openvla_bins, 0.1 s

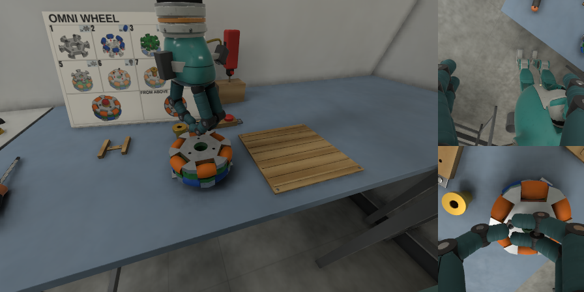R -46 -35 288, 0 75 66, 76 43 -49, 1, tips 0 -11 129, 12 9 131, -12 6 130. L -349 -104 -192, 0 76 65, 70 -47 54, 126, tips 0 75 145, 12 -74 147, -12 -74 147. Base. Head -46 41. Camera 247, 0 -76 -65

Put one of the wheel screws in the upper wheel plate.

128 129 128 128 128 128 0 128 128 128 128 128 128 128 128 128 128 128 128 128 128 128 255 128 128 128 128 128 128 128 128 128 128 128 128 128 128
